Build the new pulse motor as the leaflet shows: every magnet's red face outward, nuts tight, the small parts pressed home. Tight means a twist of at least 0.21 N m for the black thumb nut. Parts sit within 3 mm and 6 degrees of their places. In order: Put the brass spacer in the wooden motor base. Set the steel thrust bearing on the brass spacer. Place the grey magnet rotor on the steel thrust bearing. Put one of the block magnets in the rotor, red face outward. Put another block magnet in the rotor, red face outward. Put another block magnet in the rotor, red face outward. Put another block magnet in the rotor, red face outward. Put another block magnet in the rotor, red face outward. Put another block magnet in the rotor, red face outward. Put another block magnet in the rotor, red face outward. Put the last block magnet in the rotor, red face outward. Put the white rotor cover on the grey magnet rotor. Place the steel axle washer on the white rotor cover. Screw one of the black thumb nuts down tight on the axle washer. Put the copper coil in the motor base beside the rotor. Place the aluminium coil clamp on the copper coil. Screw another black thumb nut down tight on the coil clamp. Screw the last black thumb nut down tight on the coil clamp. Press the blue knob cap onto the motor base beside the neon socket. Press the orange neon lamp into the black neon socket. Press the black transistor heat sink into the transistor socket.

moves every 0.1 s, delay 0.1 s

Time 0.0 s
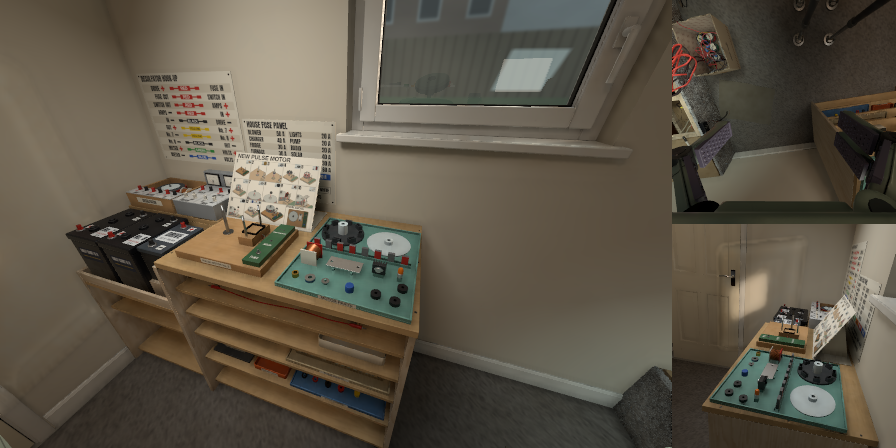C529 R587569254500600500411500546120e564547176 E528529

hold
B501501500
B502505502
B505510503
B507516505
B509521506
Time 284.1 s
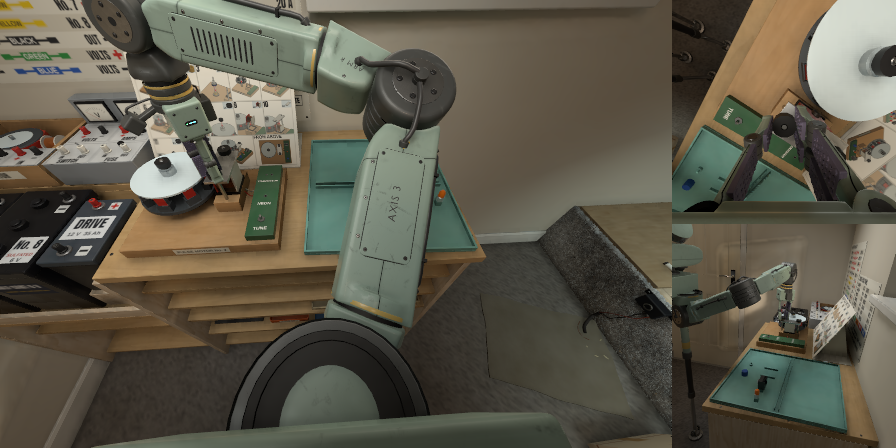C552 R437576344500600500445500584026e523534323 E497552

R500500501500538499500
R500500501500516499500
hold
hold
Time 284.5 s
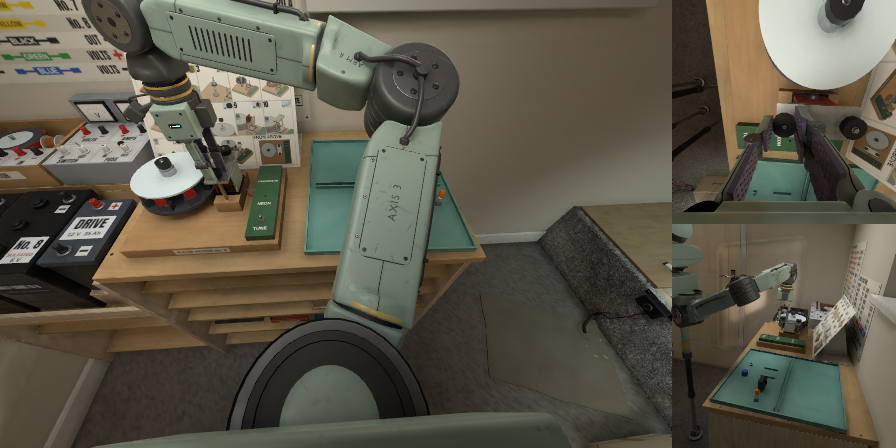C552 R437577344500600500488500599026e523532322 E497552

R500500501500500500515
R500500501500500500510
hold
hold
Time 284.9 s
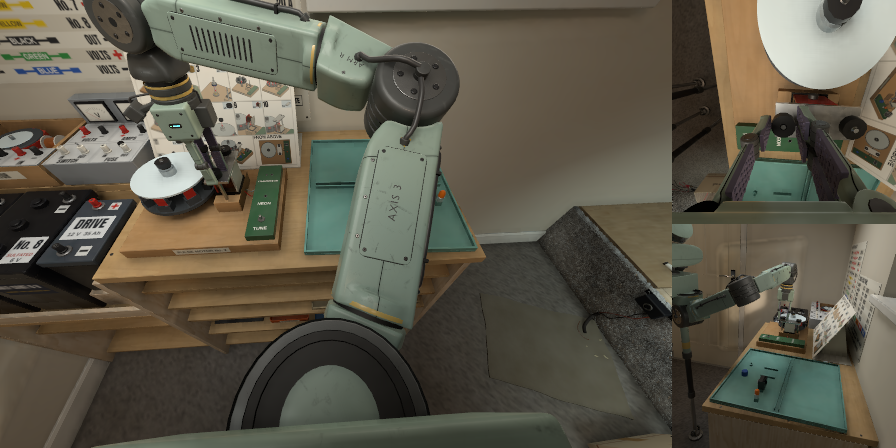C552 R437577344500600500488500599036e523532322 E497552

R500500500500490500500
R500500500500468500500
R500500500500449500500
R501500500500442500500
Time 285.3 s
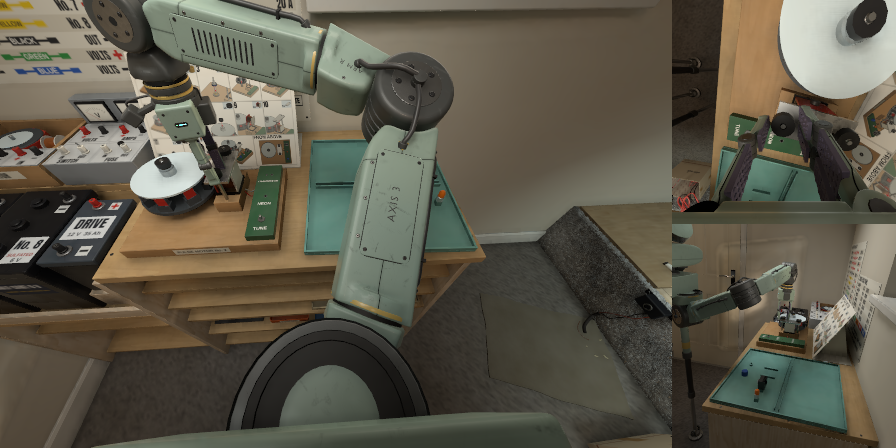C552 R437576344500600500457500590037e523535323 E497552

R501500500500442499500e497519509
R500500500500441499500e496512506
R499500500500441500500e499501501
R500500500500441500500
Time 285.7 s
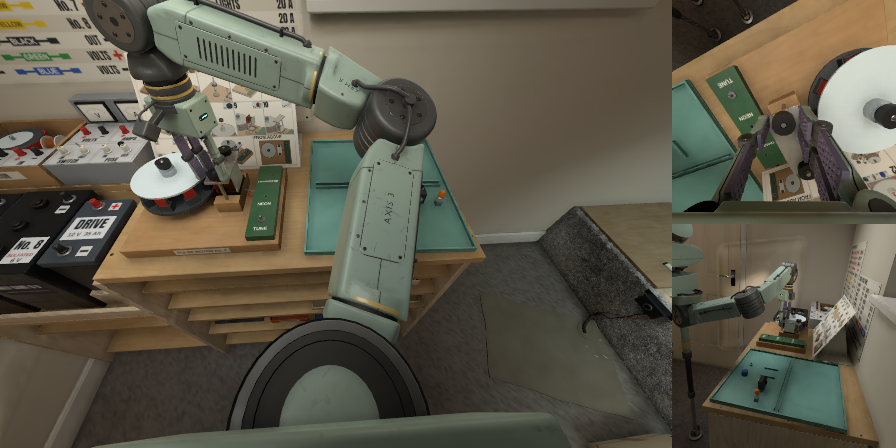C552 R437577344500600500403500525037e521543327 E497552

R501499500500441500500e500498499
R500500500500442500500e500499499
R500499500501441500500e501496498
R499501500500441500500e500502501
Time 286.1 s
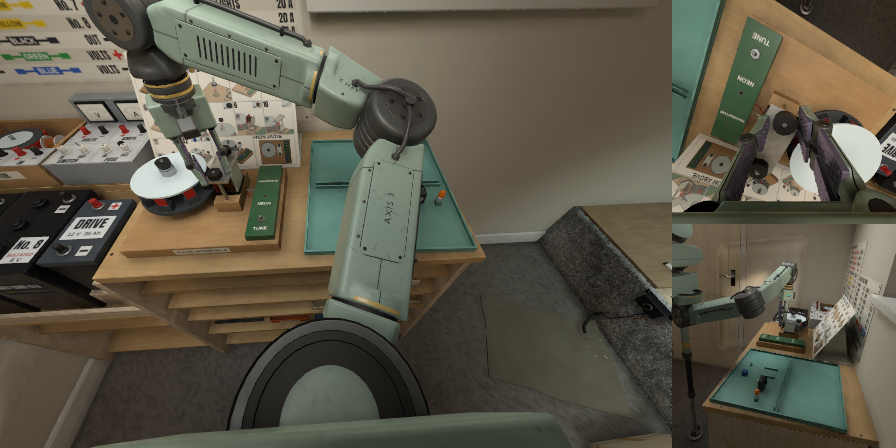C552 R437576344500600500419500441037e521543327 E497552

R500501500500440500500e500500500
R500501500500440500500e500501500
R500500500500442500500e500498499
R499500500500442500500e499499500
